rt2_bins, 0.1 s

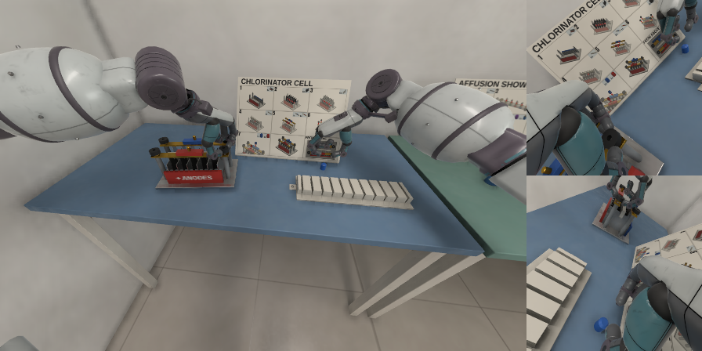R 834 16 56, 1 0 -100, -20 98 0, 19, tips 25 31 133, 25 86 135, 9 54 93. L 644 319 114, -1 0 -100, -100 9 1, 15, tips 25 -33 133, 26 -80 134, 9 -56 87. Camera 257 31 416, 71 28 -65, 37 -93 0

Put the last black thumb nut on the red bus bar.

0 128 128 128 128 128 128 214 128 128 128 128 128 128 128 128 128 128 128 128 128 128 128 255 127 128 128 128 128 128 128 128 128
